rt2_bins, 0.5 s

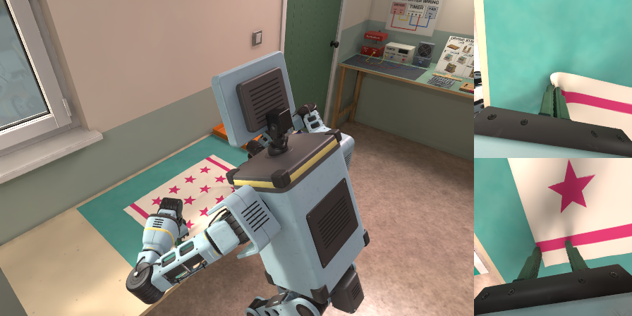R 398 -234 16, -1 0 -100, 100 -1 -1, 46. L 389 275 16, 0 0 -100, 100 -1 0, 3. Base. Camera -413 755 1091, 56 -59 -58, -74 -68 -2

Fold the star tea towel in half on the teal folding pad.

0 131 128 128 129 127 128 174 128 128 128 128 128 128 245 128 128 128
